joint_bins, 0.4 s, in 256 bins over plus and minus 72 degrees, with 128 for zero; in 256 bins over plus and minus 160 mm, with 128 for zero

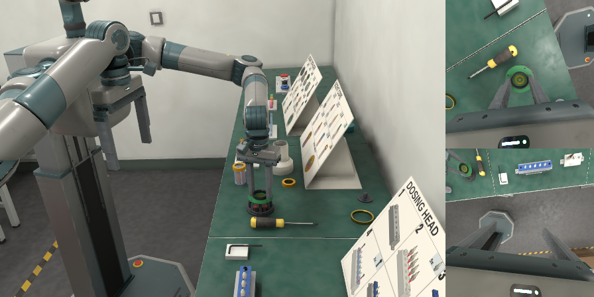R joints 85 61 -54 132 -69 115 -105, 414 -319 377, 0 0 -100, 0 -100 0, 128. L joints 76 18 -92 89 76 -83 -22, 610 30 73, 0 0 -100, -100 8 0, 46. Torso joints 768. Base. Camera 963 -1026 780, -37 82 -44, 93 37 -9

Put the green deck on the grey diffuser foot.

128 128 128 128 128 128 128 255 129 127 125 135 128 128 92 72 128 128 128 128
